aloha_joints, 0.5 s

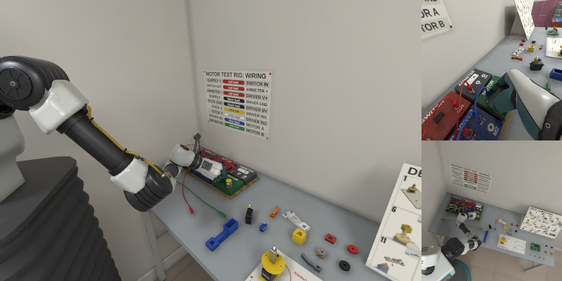R joints -8 32 79 -22 -78 158, 319 -614 62, 48 -46 -75, -69 -72 0, 0, tips 17 37 124, 16 57 126, 7 44 66, -10 42 58, -21 41 53. Torso joints 452. Base. Camera -463 -476 580, 91 -11 -41, -15 -99 -7
[-0.139, 0.561, 1.387, -0.382, -1.355, 2.750, 0.00, 0.017, 0.037, 0.124, 0.016, 0.057, 0.126, 0.007, 0.044, 0.066, -0.010, 0.042, 0.058, -0.021, 0.041, 0.053, 0.452, 0.000, 0.000, 0.000]

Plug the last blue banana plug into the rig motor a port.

[-0.129, 0.551, 1.358, -0.390, -1.334, 2.753, 0.00, 0.016, 0.048, 0.120, 0.018, 0.045, 0.122, 0.007, 0.045, 0.063, -0.010, 0.043, 0.056, -0.021, 0.042, 0.052, 0.452, 0.000, 0.000, 0.000]
